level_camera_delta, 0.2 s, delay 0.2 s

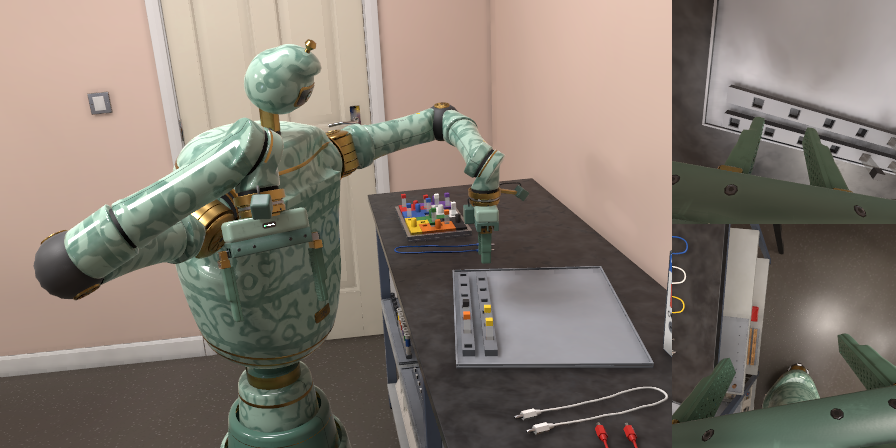R -113 402 850, 11 95 -29, -93 -1 -37, 110. L 281 602 1437, -2 100 1, -8 1 -100, 42. Base. Camera 702, -3 33 94, 100 9 0

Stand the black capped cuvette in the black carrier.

R500500500500500500500 L454500397499505500500 B500500500
